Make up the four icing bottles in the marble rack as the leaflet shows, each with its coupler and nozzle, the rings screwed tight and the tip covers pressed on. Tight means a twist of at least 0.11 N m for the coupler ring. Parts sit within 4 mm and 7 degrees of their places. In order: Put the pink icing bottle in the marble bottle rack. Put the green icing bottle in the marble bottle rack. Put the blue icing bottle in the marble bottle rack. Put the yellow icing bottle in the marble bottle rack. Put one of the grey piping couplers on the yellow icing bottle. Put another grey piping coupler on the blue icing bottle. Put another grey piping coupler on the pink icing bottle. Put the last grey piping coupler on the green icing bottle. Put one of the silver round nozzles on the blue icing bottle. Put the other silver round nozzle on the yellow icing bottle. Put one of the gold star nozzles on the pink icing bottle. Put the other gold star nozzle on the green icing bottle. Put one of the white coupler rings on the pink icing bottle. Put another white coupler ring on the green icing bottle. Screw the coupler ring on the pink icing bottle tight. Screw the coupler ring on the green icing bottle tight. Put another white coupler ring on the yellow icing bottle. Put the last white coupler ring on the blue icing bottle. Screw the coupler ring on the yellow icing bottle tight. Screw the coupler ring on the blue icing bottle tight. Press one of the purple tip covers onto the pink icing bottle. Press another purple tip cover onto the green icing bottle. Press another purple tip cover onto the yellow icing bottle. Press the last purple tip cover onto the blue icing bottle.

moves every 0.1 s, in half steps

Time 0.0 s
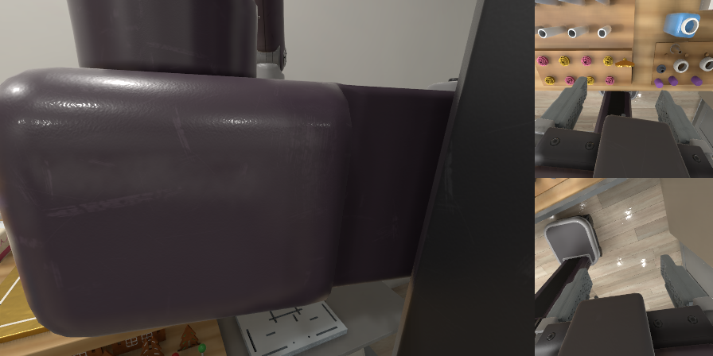C516 R643523385500600500597500522094e611410357 L501533400500600500598500522094e493418361

R499498497 L499498497
R499496497
Re495504496 Le500502496
Re492508493 Le498506489
Re489512490 L497496497e497510484
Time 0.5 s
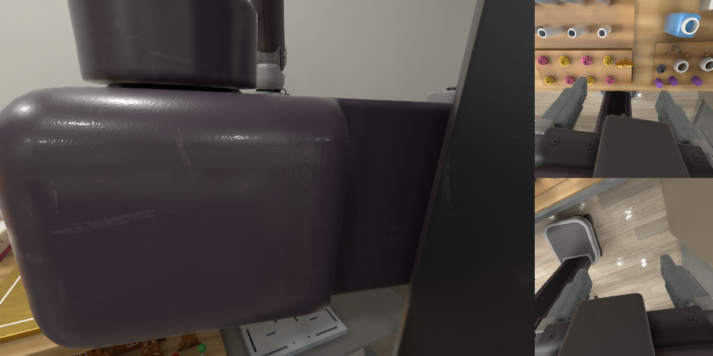C516 R643523385500600499597500522094e610411357 L501533400500600500598500522094e493419360

Re485516488 Le496512482
Re484520486 Le496514482
Re484522486 Le496518482
Re484522486 Le497518480
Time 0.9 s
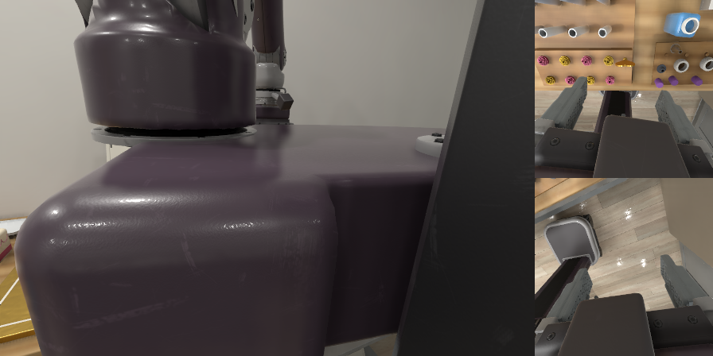C516 R643523385500600500597500522094e607415354 L501533400500600500598500522094e492422356

Re485520488 Le498518482
Re487520489 L499500497e497516484
R499498497e490516492 Le498514489
Re493512495 Le498512493
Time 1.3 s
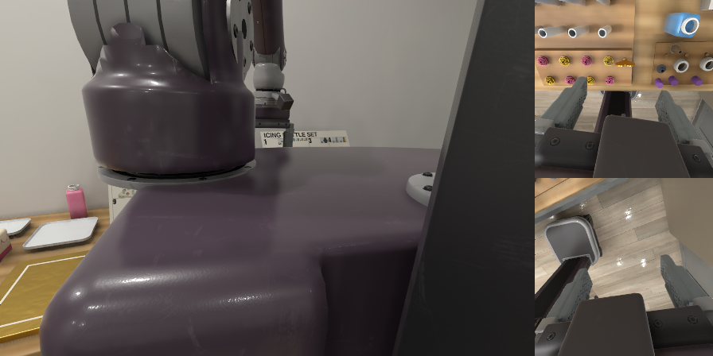C516 R643523385500600500597500522094e604419351 L501533400500600500598500522094e492425353

R497500497
hold
hold
hold
L499500497
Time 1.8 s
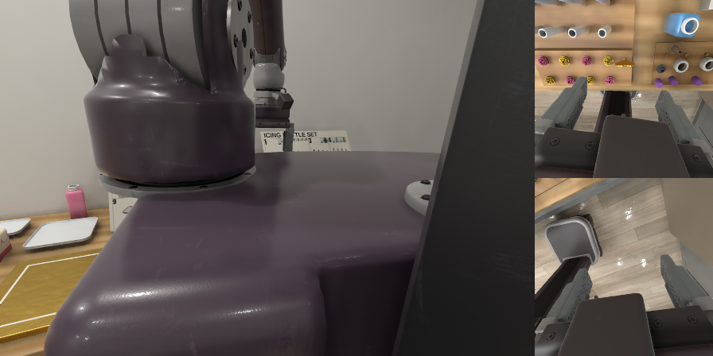C516 R642523385500600500597500522094e603419351 L501533400500600500598500522094e492426352

R499498497
B500505502
B500515508
B500529515
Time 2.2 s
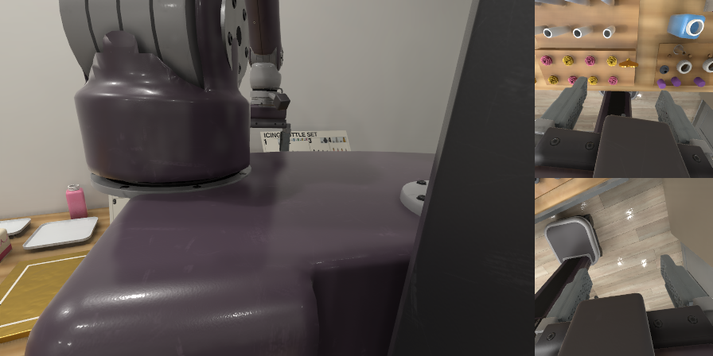C516 R639524386499600499597501524094e600419351 L497533399499600500597501523094e489426351

B501543522
B501553527
B500560531
B499562532
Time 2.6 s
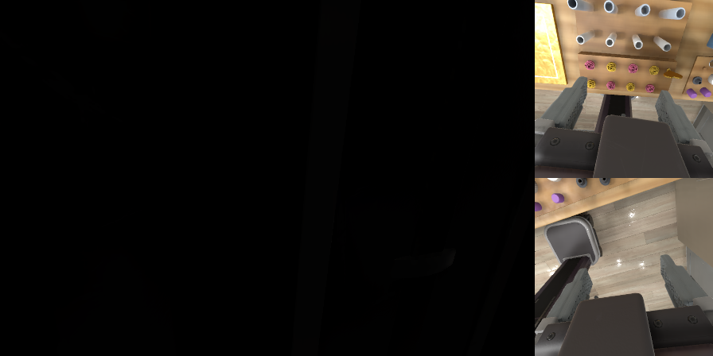C516 R607523389500600500595500532094e575419351 L464533390500600500595500531094e464426343

B500562531
B500558529
B500550526
B500540521
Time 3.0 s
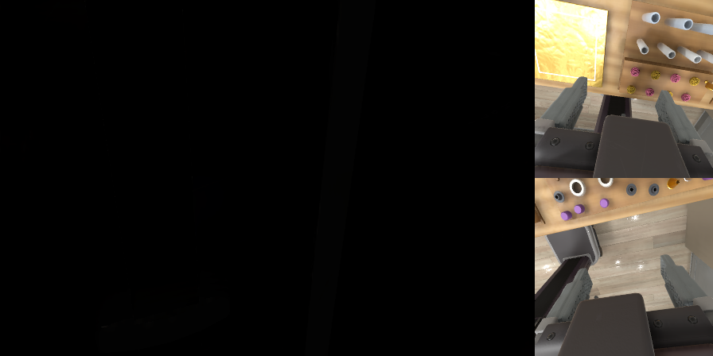C516 R577523389501600500592500539094e548419349 L435533378500600500592500539094e438426331

B500527514
B500514507
hold
hold
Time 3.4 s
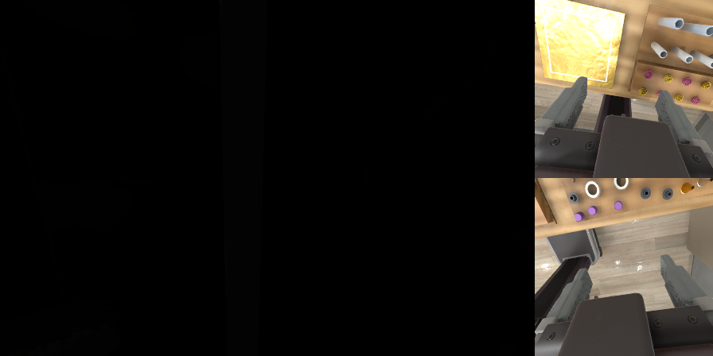C516 R571523389500600500591500541094e539420348 L429533375500600500591500541094e430426327

hold
hold
hold
hold
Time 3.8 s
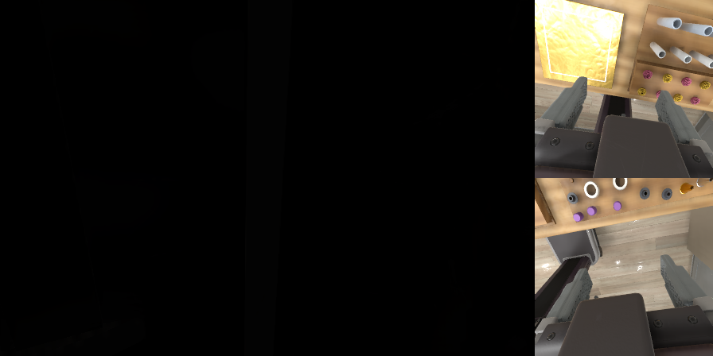C516 R571523389500600500591500541094e539419348 L429533375500600500591500541094e430426327

hold
hold
hold
hold
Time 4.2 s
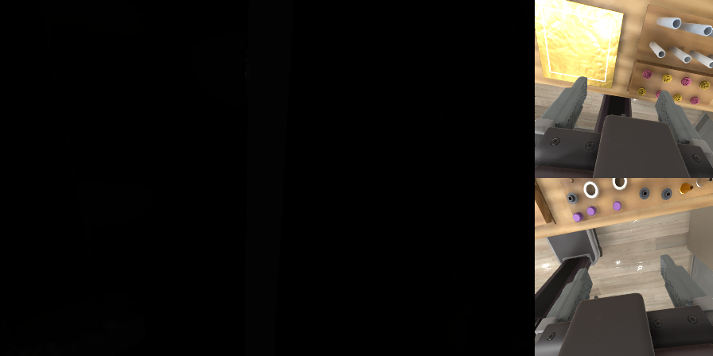C516 R571523389500600500591500541094e540419348 L430533376500600500591500541094e430426327

R470496493500498500500 L481504506504500501500
R442494489500496500500 L461512518509500503500
R418494485500496500500 L443520532515498506500
R404496482500494500500 L430524544516498508500
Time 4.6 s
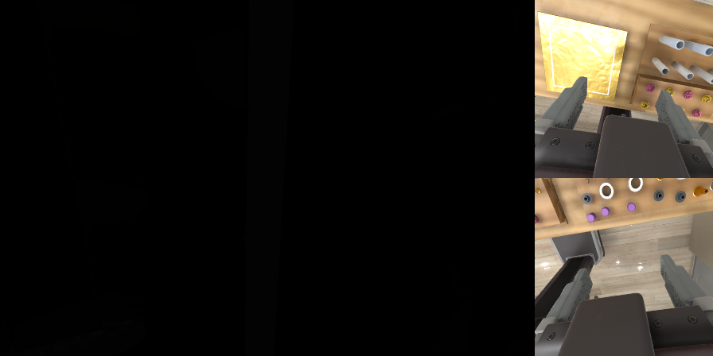C516 R559523387501600500590500543094e534417345 L421537381497600507591500542094e427428329

R399496479500494500500 L424526549518498509500
R399498479499494502500 L422524548520500510500
R398498477501494503500 L422524548520500510500
R400498478501492503500 L423524546520498510500
